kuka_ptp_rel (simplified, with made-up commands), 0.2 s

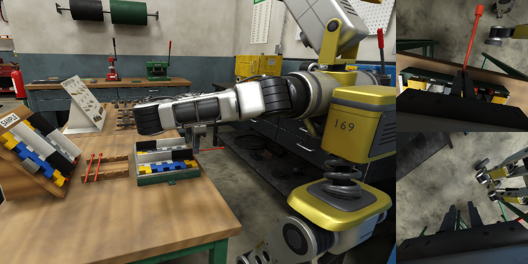R joints 85 64 -72 138 -81 101 9, 291 -215 153, 0 0 -100, -91 41 0, 28. L joints 64 64 -72 119 78 -90 -45, 374 263 43, 0 0 -100, -99 13 0, 5. Torso joints 408. Base. Camera -355 612 412, 85 -41 -34, -43 -90 2

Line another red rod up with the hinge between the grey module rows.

L: PTP_REL {A1 -0.08, A2 0.62, A3 0.13, A4 -0.19, A5 0.17, A6 0.18, A7 -0.76}
L: GRIP(0.0)
